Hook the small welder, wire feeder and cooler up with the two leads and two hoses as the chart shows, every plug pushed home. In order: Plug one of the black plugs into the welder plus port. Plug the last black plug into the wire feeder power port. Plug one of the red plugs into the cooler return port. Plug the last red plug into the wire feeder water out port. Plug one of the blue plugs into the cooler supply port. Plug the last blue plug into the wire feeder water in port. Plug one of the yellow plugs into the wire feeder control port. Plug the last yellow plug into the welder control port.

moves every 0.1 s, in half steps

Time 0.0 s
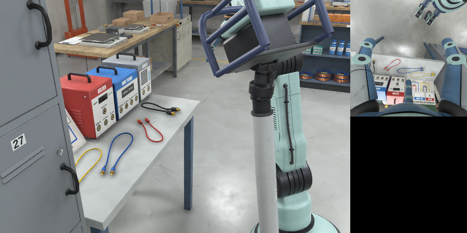C526 R547591550500600500431500428142t500418647i571541647m429541647e571571478

hold
B501499501
B504496502
B508493504
B512489507
B515485510
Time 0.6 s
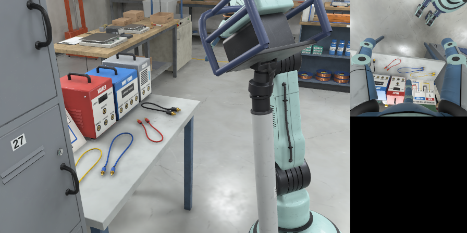C526 R546591553500600500432500427142t500418647i571541647m429541647e570571482

B519481512
B522479514
B526476515
B529473517
B532470519
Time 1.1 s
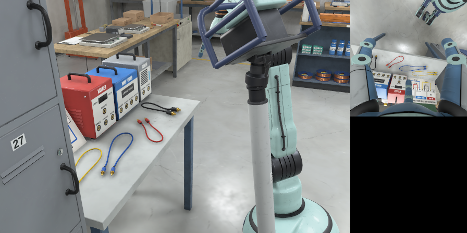C526 R540591569500600500436500423142t500418647i571541647m429541647e569571499

B534468521
B536467522
B537466522
B538464523
B540463524
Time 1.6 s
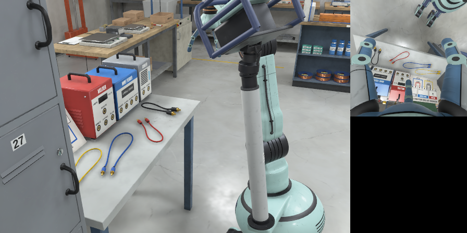C526 R530591592500600500442500418142t500418647i571541647m429541647e564571525

B541462525
B541462525
B540463524
B540463524
B539464523
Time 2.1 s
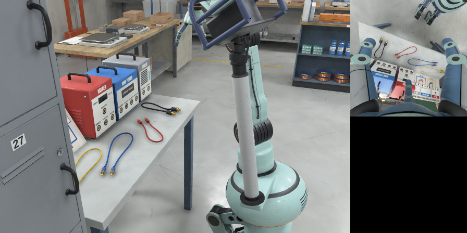C526 R516591618500600500450500413142t500418647i571541647m429541647e556571554

B537465523
B536466522
B534468521
B532470519
B529473517
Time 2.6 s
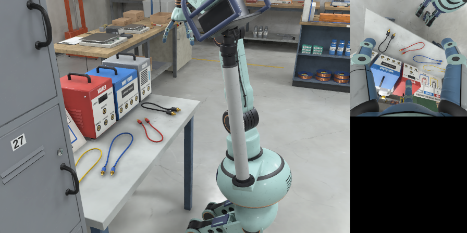C526 R502591639500600500457500410142t500418647i571541647m429541647e548571578

B526476516
B523478514
B520481512
B516485509
B512489507
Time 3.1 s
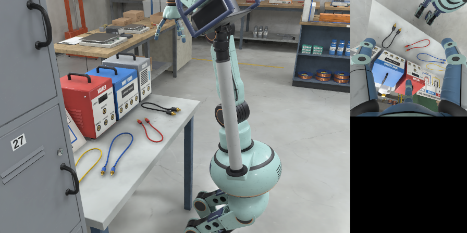C526 R493591651500600500462500408142t500418647i571541647m429541647e541571592

B508492505
hold
hold
hold
hold
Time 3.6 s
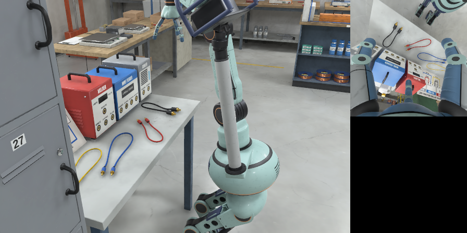C526 R491591653500600500463500407142t500418647i571541647m429541647e540571595

hold
hold
hold
hold
Rt500502500i495497501m505497501
Rt500515505i480489506m520489506
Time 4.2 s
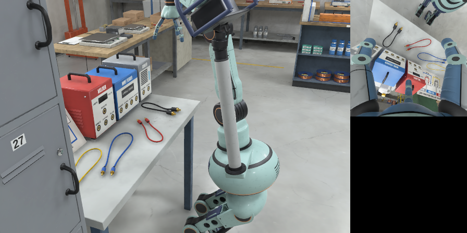C526 R491591653500600500463500407142t500419647i570540647m430540647e540571595

Rt500516505i478488506m522488506
Rt500514503i478488504m522488504
Rt500508500i478487501m522487501
Rt500506500i478487500m522487500
Rt500508499i479487497m521487497
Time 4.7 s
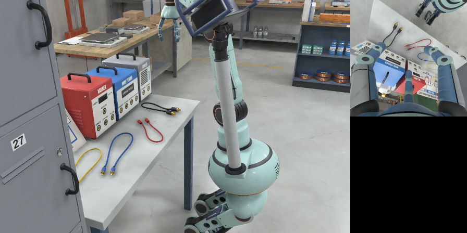C526 R491591653500600500463500407082t500438651i537521653m463521653e540571595

Rt500510499i480488496m520488496
Rt500512498i482489495m518489495
Rt500513497i484491496m516491496
Rt500511497i486492496m514492496
hold
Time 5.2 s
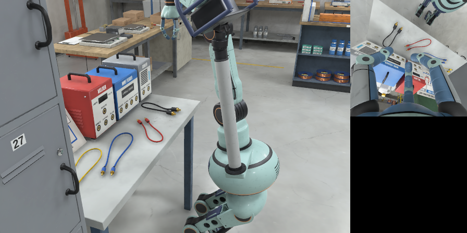C526 R491591653500600500463500407029t500456648i510506647m490506647e540571595

R498504499500502500500
R491522495497508498500i498499499m502499499
R485544489492518498500
R476566482489534496500
R472580477489546496500
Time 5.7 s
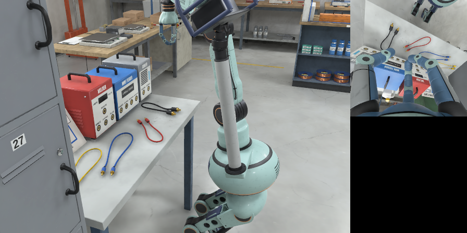C526 R488600651502600495449496414022t500459647i507503646m493503646e541571594

R469584473490556497500
R471584470492566498500
R475580467494570499500
R477576467494572499500
R480572466494574499500
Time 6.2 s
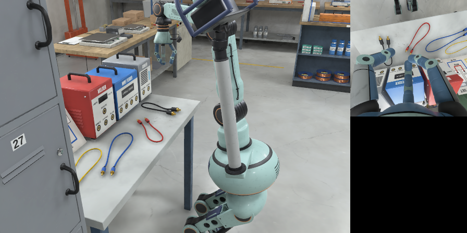C526 R481622642499599487409493458022t500459647i507503646m493503646e544570590

R481568464494574499500
R482564462494574499500
R483564461494576499500
R484562459491576500500
R485560457489576499500
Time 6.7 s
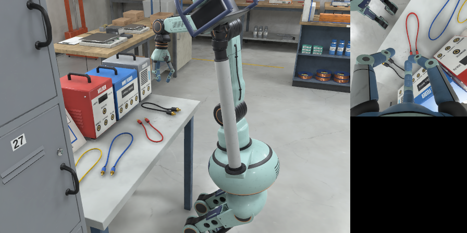C526 R475641632490598485404495527022t500459647i507503646m493503646e549569587

R488560456489576496500
R489560455488576498500
R490560453486576497500
R491560451485574494500
R492562449485572494500
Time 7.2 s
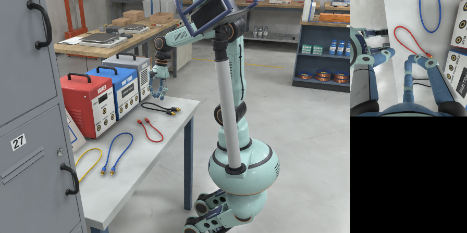C526 R472657619483597483445505584022t500459647i507503646m493503646e552569586

R493564450483572493500
R496568450483570490500
R497572452482568487500
R497578457482564483500
R499578465485558482500
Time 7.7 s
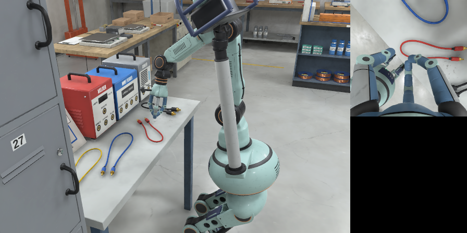C526 R471677606482596480508522597022t500459647i507503646m493503646e549569589

R500576475487550481500
R501570482489540482500
R499558490493526487500
R499544497498516492500
R501526498
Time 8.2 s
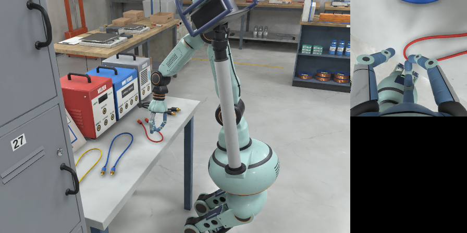C526 R471694601489597477542526587022t500459647i507503646m493503646e535572594

hold
hold
hold
R490522497500496500500
R482544495498494499500
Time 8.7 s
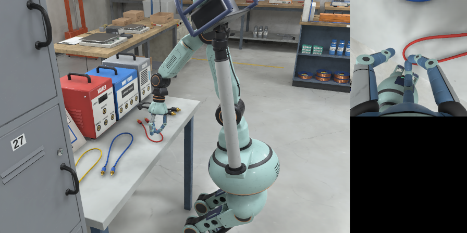C526 R470697601489597477542526587022t500459647i507503646m493503646e533572595

R486548497
R491538495499498502500
R489520475
R479506456
R476502450
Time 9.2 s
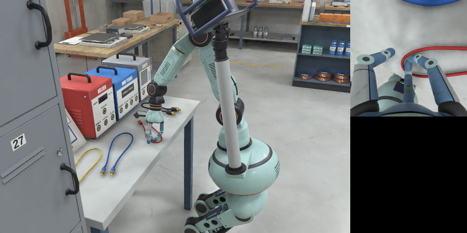C526 R466705596489596476540526588021t500459647i507503646m493503646e524576597

R477502448i498500500
R479502452500500500500i497500500m502500500
R478502453i496501500
R477502451i496501499
R478504449i495501499m503500499
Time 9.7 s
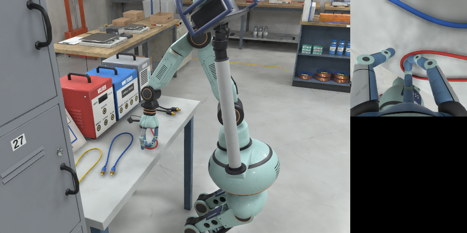C526 R460705583489597477540526588021t500459647i505503646m493503646e521576594

R479504447i497500499m505500498
R477504448i499500499m506500498
R477504448m504500499
R477502448i500500499m502500499
R477502451
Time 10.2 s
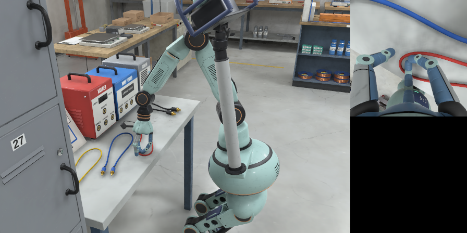C526 R454705569490597477540526588021t500459647i507504646m494503646e517578590

R478502453m501500500
R479502452m501500500
R478502449
R477502448
R478502453m502500499
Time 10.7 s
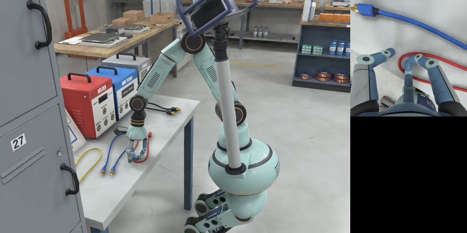C526 R448705556490597477540526588022t500459647i507504645m494503646e512581586

R488502473m503500499
R495502493
R506500515i498499500m501500500
R510496526
R511478525i498500500
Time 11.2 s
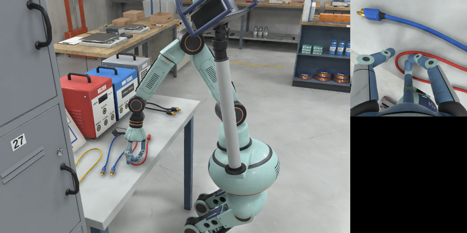C526 R448704555489597476540526588022t500459647i507503646m494503646e512581586

R506458515
R502436508
R501424503m501500499
R500448500
R500482500
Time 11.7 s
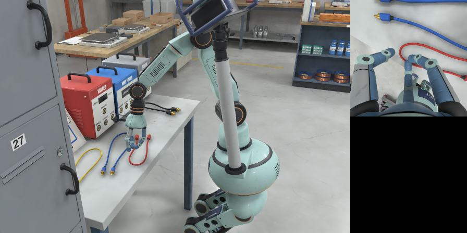C526 R449690557489596476540526588022t500459647i507503646m493503646e522576588

hold
R500500500
R503498504
R508492523502502501500
R517486548503504499500
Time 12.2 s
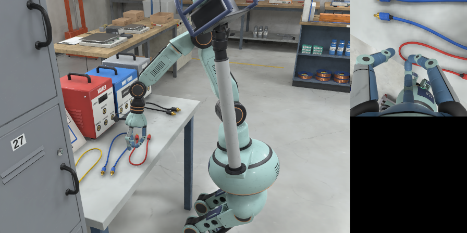C526 R449689559489597477540526588022t500459647i507503646m493503646e524575589

R528482577505504498500
R534482599508506498500
R538484608510506494500
R539486614512504491500
R541490619513502489500
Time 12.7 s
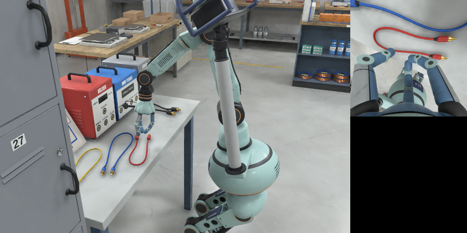C526 R458684586491598483545519587022t500459647i507503646m493503646e534572592

R541494619511502488500
R541496619511500485500
R539498618510500483500
R537498617508500482500
R537498617506498481500
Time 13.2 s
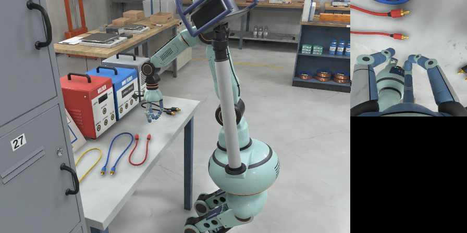C526 R470683618504599491547506588022t500459647i507503646m493503646e534572596

R537500617504498481500
R538504620502498480500
R540506621499498481500
R542506622499500481500
R540508621500500484500
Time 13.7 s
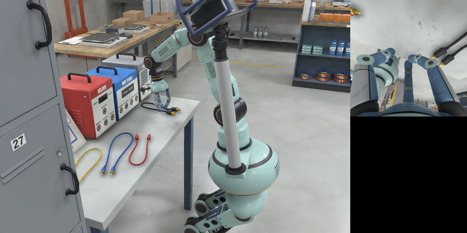C526 R481683650520597490546500589022t500459647i507503646m493503646e524578607

R538512620499500486500
R537516617498502487500
R536518612497502489500
R532524598499502490500
R529530583499502493500
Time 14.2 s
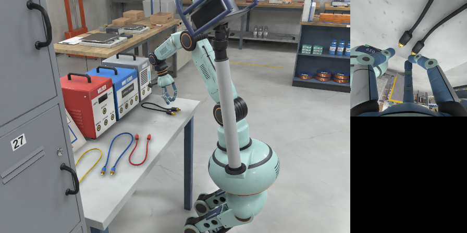C526 R491687680530594486548498588022t500459647i507503646m493503646e517588626

R520534555498502495500
R509534533
R503522515499500497500
hold
R500502500
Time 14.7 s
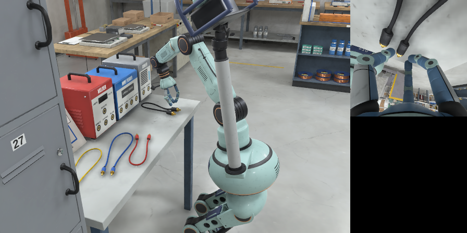C526 R494694688533593484549498587022t500459647i507503646m493503646e515594634

hold
R501504498
R502524497498494495500
R504544493496490491500
R503548495496492491500
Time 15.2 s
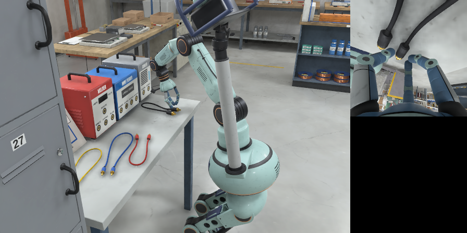C526 R494699687537592484545497589022t500459647i507503646m493503646e513597635

R501536498
R500520500
hold
hold
hold
R500504500t500505500i496499501m503499501
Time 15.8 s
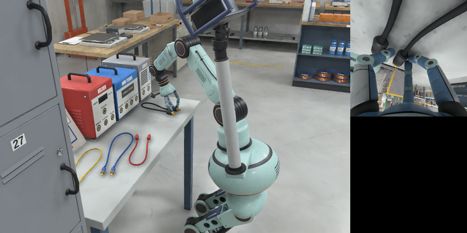C526 R495704687539591484544497590022t500459647i507503646m493503646e511599637

R500506500
Rt500506500i497499500
Rt500506500i498499499m504499499
Rt500506500
Rt500513496i483491489m518491488
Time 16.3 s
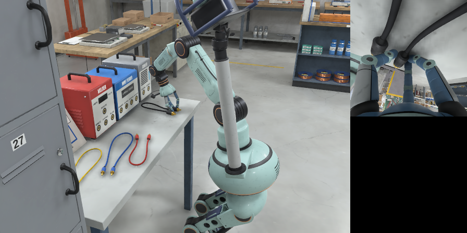C526 R494704687539591484544497590017t500465647i506503647m493503648e511599637

Rt500524490i470483474m531483474
R500498500t500529486i465480466m536480466
R502478505499498502500t500523490i471484474m530484474
R505458516500492504500
R505448540500476516500
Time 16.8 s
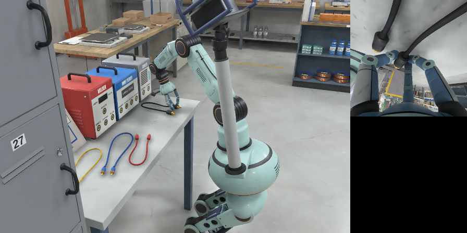C526 R495700689538591485541498591013t500468646i504502647m494502647e512598636

R503450559500458525500t500524490i469483472m531483472
R487458564500442528500t500527488i466481467m534481467
R469468556501432526500t500530485i464480462m537480462
R453476538501426523500t500532484i463479460m538479460
R446480523500422521500
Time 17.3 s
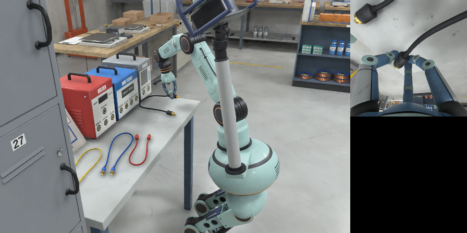C526 R489690703519598500488502599012t500468646i504502646m494502647e517594635

R442486506500420516500
R441488495501418514500
R444490485502418513500
R448490478504418509500
R450492470505416507500
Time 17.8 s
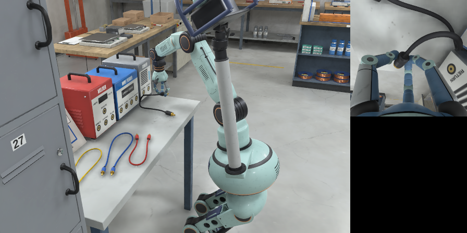C526 R473687702503599510422496563012t500468646i504501646m494502647e517591630

R455496466505418507500
R460498461506418506500
R463498459507418504500
R464498454508418502500
R466500451509418500500
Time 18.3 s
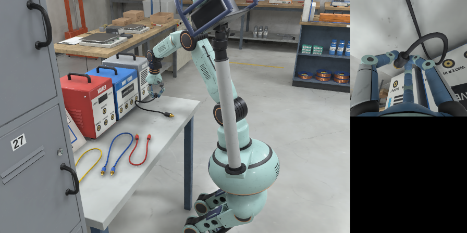C526 R462686691489599513401491490012t500469646i504501646m494502647e518586622

R467502445509420500500
R469502441511420501500t500529487i465480464m536480464
R471502438512420502500t500529486i464480463m537480463
R472502436513424501500t500531485i463479460m538479460
R472504427512428500500
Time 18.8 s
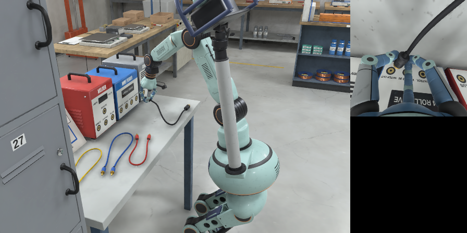C526 R453686675479597513434496425012t500469646i504502647m495502647e519582614

R471506417512436500500
R469506407506462501500
R468510397500486500500
R467512395
R467512395
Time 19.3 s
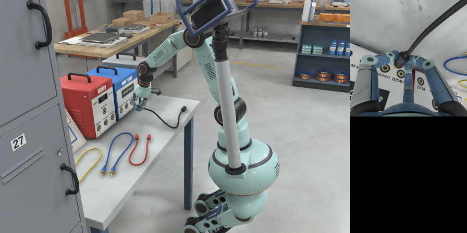C526 R445689650475596511460500408012t500469646i504501646m495502647e520579605

R467512399
R465512407
R460514425
R455512450
R457506478
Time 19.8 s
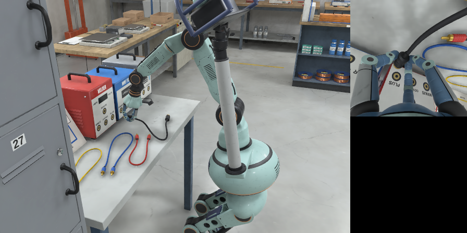C526 R434692627476596511460500409012t500469646i504501646m495502647e516580600

R466502499
R481500505
hold
hold
hold
